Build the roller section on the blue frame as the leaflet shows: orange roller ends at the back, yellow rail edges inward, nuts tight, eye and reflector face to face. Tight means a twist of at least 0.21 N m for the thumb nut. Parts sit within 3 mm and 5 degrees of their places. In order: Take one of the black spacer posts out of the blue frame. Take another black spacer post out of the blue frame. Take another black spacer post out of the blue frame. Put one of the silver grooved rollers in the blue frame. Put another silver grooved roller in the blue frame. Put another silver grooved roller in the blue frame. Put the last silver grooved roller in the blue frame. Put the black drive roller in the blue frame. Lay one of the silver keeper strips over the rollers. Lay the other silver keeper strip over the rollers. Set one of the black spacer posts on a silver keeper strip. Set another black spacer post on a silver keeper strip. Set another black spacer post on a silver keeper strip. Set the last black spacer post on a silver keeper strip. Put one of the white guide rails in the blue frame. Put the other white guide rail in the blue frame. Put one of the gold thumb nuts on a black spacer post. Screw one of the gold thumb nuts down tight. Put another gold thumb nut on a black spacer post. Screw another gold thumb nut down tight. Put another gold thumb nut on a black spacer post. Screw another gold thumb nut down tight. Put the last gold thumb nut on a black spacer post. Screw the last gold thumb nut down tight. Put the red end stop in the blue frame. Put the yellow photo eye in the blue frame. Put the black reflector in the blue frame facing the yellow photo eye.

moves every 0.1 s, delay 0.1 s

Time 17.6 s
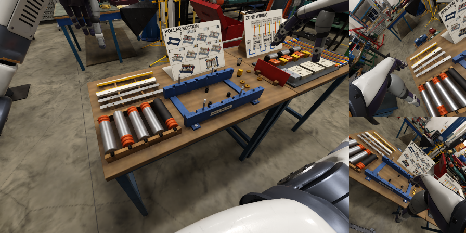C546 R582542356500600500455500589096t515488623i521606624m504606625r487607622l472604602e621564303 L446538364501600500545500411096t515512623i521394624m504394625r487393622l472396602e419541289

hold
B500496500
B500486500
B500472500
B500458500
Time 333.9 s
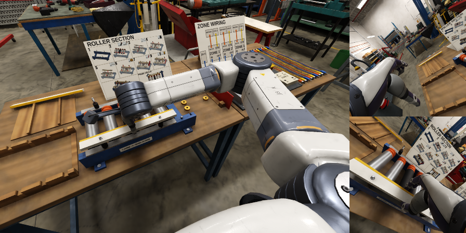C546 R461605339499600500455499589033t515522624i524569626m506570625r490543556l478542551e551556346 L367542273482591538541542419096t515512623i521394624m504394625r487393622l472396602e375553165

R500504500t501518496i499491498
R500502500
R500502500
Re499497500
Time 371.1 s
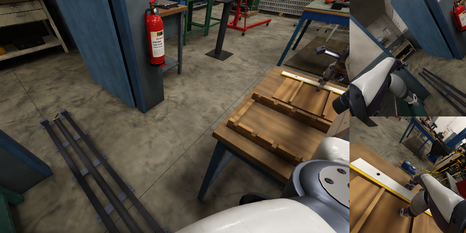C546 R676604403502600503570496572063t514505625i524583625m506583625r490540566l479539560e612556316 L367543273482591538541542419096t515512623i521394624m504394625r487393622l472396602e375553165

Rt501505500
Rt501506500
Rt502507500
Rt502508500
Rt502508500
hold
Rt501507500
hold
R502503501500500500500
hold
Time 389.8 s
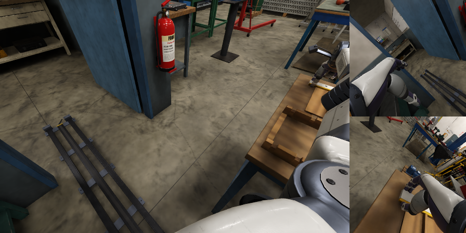C547 R672605409502600505569495572033t515522624i524569625m507570626r490542556l478542551e608557320 L367543273482591538541542419096t515512623i521394624m504394625r487393622l472396602e375553165

R501491499502500502500
R501489499502500503500
R501488498503500503500
R501489498503500503500
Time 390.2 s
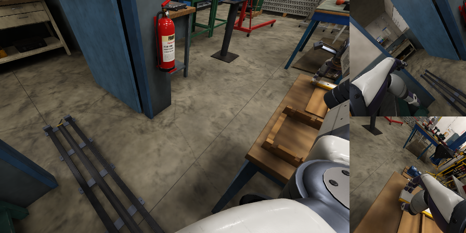C546 R672601409498600508570496572033t515522624i524569625m506570626r490543556l478542551e609556320 L367543273482591538541542419096t515512623i521394624m504394625r487393622l472396602e375553165

R503489498503500502500
R502489499502500503500
R502490499502500503500
R501490499503500503500
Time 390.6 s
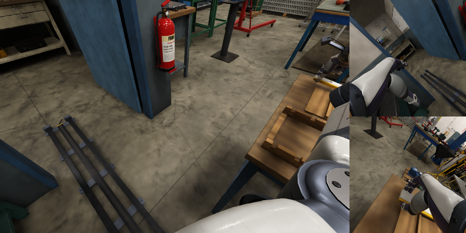C546 R673596408495599511570496572033t516522624i524570625m506570625r490543556l478542551e610554318 L367543273482591538541542419096t515512623i521394624m504394625r487393622l472396602e375553165

R502491498503500502500
R502491498502500502500
R501492499502500502500
R500493500
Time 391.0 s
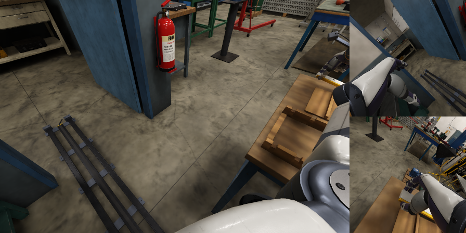C546 R673593408491599515570495572033t516522624i524570625m506570625r490543556l478542551e611553318 L367543273482591538541542419096t515512623i521394624m504394625r487393622l472396602e375553165

R501494499501500501500
R501495499
R501496499501500501500t501518496
R500497500
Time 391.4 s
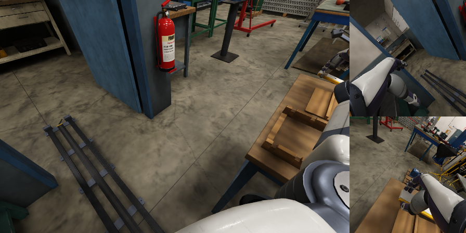C546 R674591407490598516570495572033t516522624i524570625m506570625r490543556l478542551e610552318 L367543273482591538541542419096t515512623i521394624m504394625r487393622l472396602e375553165

hold
hold
hold
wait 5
R499500498
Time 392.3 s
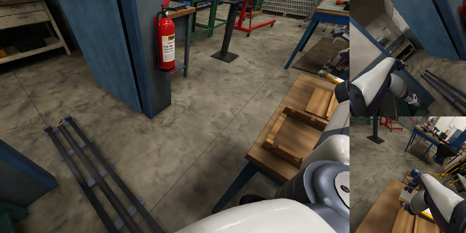C546 R674590407490598516570495572033t516522624i524570625m506570625r490543556l478542551e611551318 L367543273482591538541542419096t515512623i521394624m504394625r487393622l472396602e375553165

R497500496500499500500
R496500493500497500500t500518496
R494500491500496500500
R492500489500495500500
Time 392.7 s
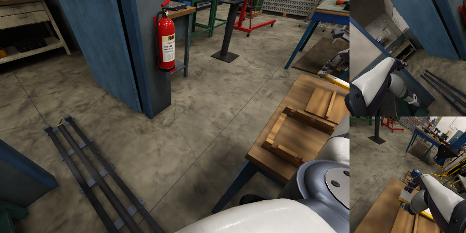C547 R672590406490598516568495573033t516522624i524570625m506570625r490543556l478542551e615553313 L367543273482591538541542419096t515512623i521394624m504394625r487393622l472396602e375553165

R490500487500494500500
R488500485500493501500
R487500483500493501500
R488500482500492501500
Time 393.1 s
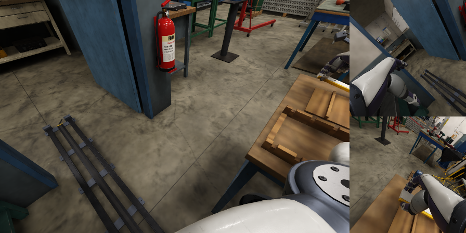C547 R668590401488598515562495579033t515522624i524570625m506570625r490543556l478542551e622551301 L367543273482591538541542419096t515512623i521394624m504394625r487393622l472396602e375553165

R489500482500492500500
R490500482500493500500
R491500483500493500500
R493501486500494500500
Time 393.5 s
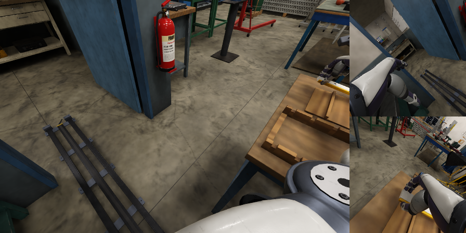C547 R664591393487598514554495584033t515522624i524570625m506570625r490543556l478542551e627547290 L367543273482591538541542419096t515512623i521394624m504394625r487393622l472396602e375553165

R494502490499496500500
R495504494499497499500
R496506497499498498500
R497507499499499498500
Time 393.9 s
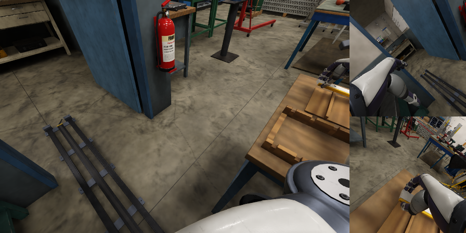C546 R661592390487598512549495587033t515522624i524570625m506570625r490543556l478542551e629545285 L367543273482591538541542419096t515512623i521394624m504394625r487393622l472396602e375553165

R497508500498500498500
R498507501498500497500
R498507501499500497500
R498507501499500497500
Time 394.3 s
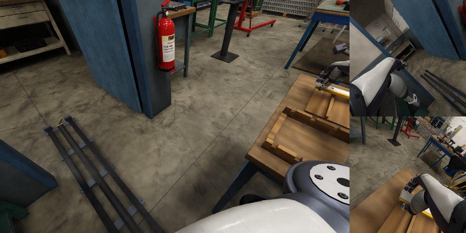C546 R660595390490599510548496588033t515522624i524569625m506570625r490543556l478542551e629544285 L367543273482591538541542419096t515512623i521394624m504394625r487393622l472396602e375553165

R498507501498500497500
R498507501498500496500
R498507501498500496500
R499507501498500497500
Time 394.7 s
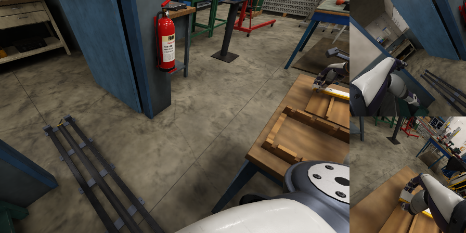C546 R660597390495600508548495588033t515522624i524569625m506570625r490543556l478542551e628544285 L367543273482591538541542419096t515512623i521394624m504394625r487393622l472396602e375553165

R499506501498500497500
R499505501499500497500
R499505501499500497500
R499504500499500498500
